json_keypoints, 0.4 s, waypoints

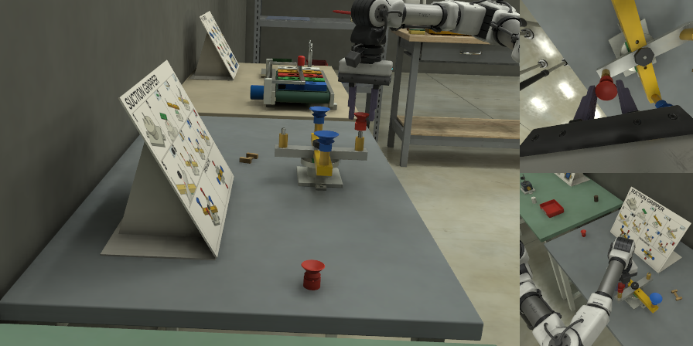R 617 -63 156, 0 0 -100, 100 9 0, 34. Base. Camera 352 1271 452, 34 -89 -31, -93 -36 3
{"arm": {"points": [617.4, -63.1, 276.2, 590.5, -65.7, 156.2, 644.1, -60.9, 156.2]}, "base": [0.0, 0.0, 0.000]}

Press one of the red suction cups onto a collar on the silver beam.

{"arm": {"points": [616.6, -60.9, 268.2, 606.0, -62.4, 148.2, 627.2, -60.5, 148.2]}, "base": [0.5, 0.3, 0.000]}
